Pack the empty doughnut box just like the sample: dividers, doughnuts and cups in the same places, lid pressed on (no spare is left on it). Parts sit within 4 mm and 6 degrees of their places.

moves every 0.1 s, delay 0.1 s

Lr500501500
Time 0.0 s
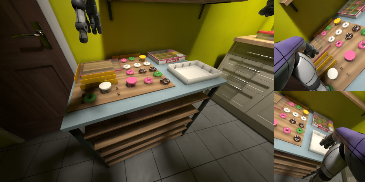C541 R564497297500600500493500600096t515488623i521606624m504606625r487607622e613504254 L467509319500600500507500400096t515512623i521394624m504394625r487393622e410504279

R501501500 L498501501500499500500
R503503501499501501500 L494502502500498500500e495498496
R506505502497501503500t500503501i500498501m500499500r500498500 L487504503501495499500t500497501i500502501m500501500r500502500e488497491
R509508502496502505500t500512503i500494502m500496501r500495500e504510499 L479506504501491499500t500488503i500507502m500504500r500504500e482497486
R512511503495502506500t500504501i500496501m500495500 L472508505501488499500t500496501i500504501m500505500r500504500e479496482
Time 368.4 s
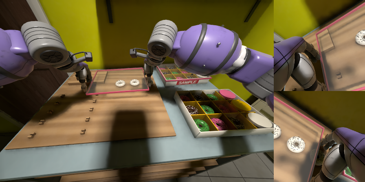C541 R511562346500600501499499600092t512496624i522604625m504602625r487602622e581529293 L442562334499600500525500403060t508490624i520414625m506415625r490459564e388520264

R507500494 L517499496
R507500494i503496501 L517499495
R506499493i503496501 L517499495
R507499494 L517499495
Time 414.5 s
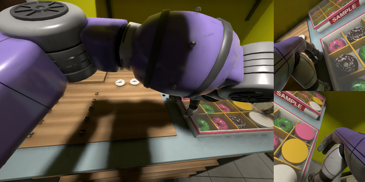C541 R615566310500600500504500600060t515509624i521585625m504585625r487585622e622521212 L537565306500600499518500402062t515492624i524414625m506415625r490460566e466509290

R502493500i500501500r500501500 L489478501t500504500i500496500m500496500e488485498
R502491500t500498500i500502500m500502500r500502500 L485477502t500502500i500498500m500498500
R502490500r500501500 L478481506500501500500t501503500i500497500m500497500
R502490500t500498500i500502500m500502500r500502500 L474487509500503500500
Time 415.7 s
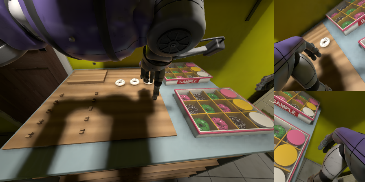C541 R618555310500600500504500600071t515504624i521590626m504590625r487591622e622521213 L506550315500600500510500400079t515500624i524406625m507406625r490460566e431503288

R505492498500502500500 L468495505t500501500e468500490
R506492498500502500500t500498500i500502500m500502500r500502500 L468496504500501500500t500501500i500499500m500499500
R506492498500502500500t500498500 L467496503
R505492498500502500500t500498500i500502500m500502500r500502500 L468497502i500499500
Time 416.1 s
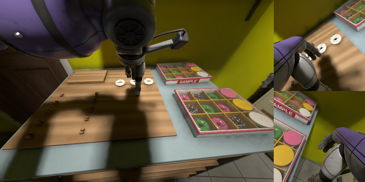C541 R621551309499600500506500600075t515502625i521592626m504592625r487593622e622521213 L493548317501600500508500400081t515501624i524406625m507405625r490460566e417504283

R506492497500502500500t500498500 L468497502
R507492496499502500500t500498500i500502500m500502500r500502500 L467497501t500501500i499499500m500499500e472502484
R506492497e500500500 L468497500
R505492497500502500500t500498500i500502500m500502500r500502500 L468497499i500499500m500499500
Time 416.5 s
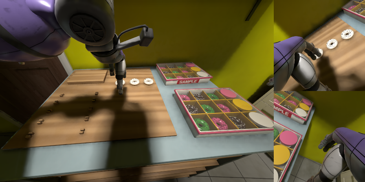C541 R623548308499600500509500600080t515499624i521594626m504594625r487595622e622521213 L479547318501600500508500400083t515502624i524404625m507405625r490460566e405507277

R505493497 L469497500
R506491497500502499500i500502500m500502500r500502500 L469495500e477502480
R505493498t500499500 L474498500
R503495499500501500500 L478500500m500499500
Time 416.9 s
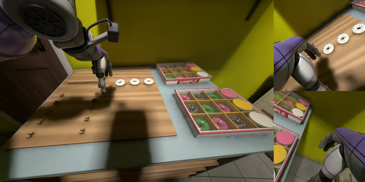C541 R625544306500600500512500599084t515497624i521596626m504596625r487597622e622521212 L466545318501600500508500400084t515503624i524404625m507404625r490460566e395509269

R502497499 L485500500
R502498499500501500500 L491500500
hold
hold
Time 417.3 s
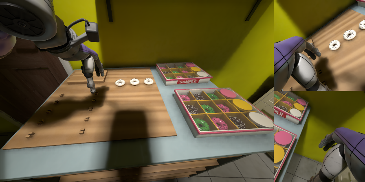C541 R626543306500600500513500599085t515497624i521597626m504596625r487597622e622520212 L460545318501600500508500400084t515503624i524404625m507403625r490460566e392510266

hold
hold
hold
hold
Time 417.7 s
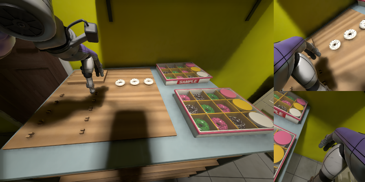C541 R626543306500600500513500599085t515497624i521597626m504596625r487597622e622520212 L460545318501600500508500400084t515503624i524404625m507403625r490460566e392510266

hold
hold
hold
hold
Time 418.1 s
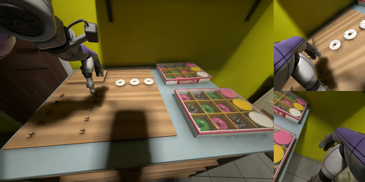C541 R626543306500600500513500599085t515497624i521597626m504596625r487597622e622520212 L460545318501600500508500400084t515503624i524404625m507403625r490460566e392510266

done
